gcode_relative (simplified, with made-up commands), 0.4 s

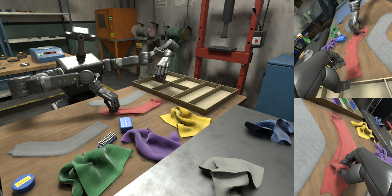R 596 -88 818, 0 0 -100, 75 66 0, 0, tips 17 45 121, 21 60 126, 4 60 125, -12 55 122, -28 57 109. L 671 235 932, 4 -13 -99, -26 96 -14, 44, tips 15 -17 125, 21 -76 125, 4 -77 125, -12 -77 122, -28 -79 109. Base. Camera 1329 -550 1272, -64 65 -42, 72 70 -2

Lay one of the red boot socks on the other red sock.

T1 G91 G1 X-3.1 Y-2.7 Z3.4 A0.8 B-1.3 C0.5 S20.7
T1 M100 (thumb) -3.3 -35.0 11.7
T1 M100 (index) 1.2 21.3 5.8
T1 M100 (middle) -0.5 11.5 4.1
T1 M100 (ring) 0.0 10.8 -0.7
T1 M100 (little) -0.3 11.0 0.0
T2 G91 G1 X-0.3 Y0.2 Z0.3 A0.0 B0.0 C0.0 S43.9
